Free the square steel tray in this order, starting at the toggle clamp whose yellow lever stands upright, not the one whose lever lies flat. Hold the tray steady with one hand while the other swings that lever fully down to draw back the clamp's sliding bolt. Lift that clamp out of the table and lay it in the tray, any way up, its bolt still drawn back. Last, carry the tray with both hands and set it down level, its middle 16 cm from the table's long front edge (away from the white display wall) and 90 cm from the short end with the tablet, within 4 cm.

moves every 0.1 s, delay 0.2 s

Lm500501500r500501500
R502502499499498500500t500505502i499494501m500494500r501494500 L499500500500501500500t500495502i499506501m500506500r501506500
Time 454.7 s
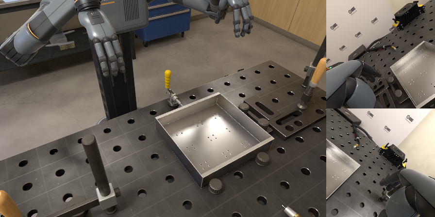C543 R463594400499600501549501413096t517487622i529606624m506607625r482607621e381602433 L557592451500600501451499587096t517513622i529394623m506393625r482393621e565606535

R506505498499495500500t500511502i499489501m500488500r501488500e496498501 L497502499500504500500t500489502i499511501m500512500r501512500e502497504
R510511496498491501500i499489501m500488500r501488500e496499501 L494504497500508500500i499511501m500512500r501512500e504495508
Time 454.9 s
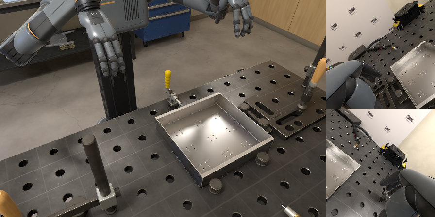C543 R463594400499600500549501413096t517487622i529606624m506607625r482607621e381602433 L557592451500600501451499587096t517513622i529394624m506394625r482394621e565606535

R515515493497486501500t500510500i499488500m500488500r501489500 L491505497500510501500t500489500i499512500m500512500r501512500e505493511
R518518492496483501500t500510500i499488500m500488500r501488500 L489506496500513501500t500490500i499512500m500512500r501512500e505491512
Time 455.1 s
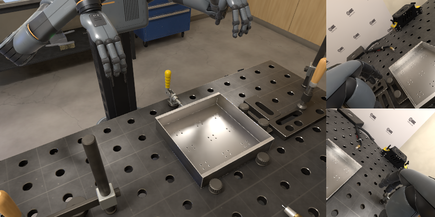C543 R465597399499600499555500417083t517496624i528596625m506597625r483596621e380602433 L556593451500600501456499590083t517504624i528404625m506403625r483404621e566605537

R519520491496482500500t500510500i499489500m500488500r501488500 L488508495500515501500t500490500i499511500m500512500r501512500e503495509
R520520491496482500500t500512500i499489500m500488500r501488500 L487509495500515502500t500488500i499511500m500512500r501512500
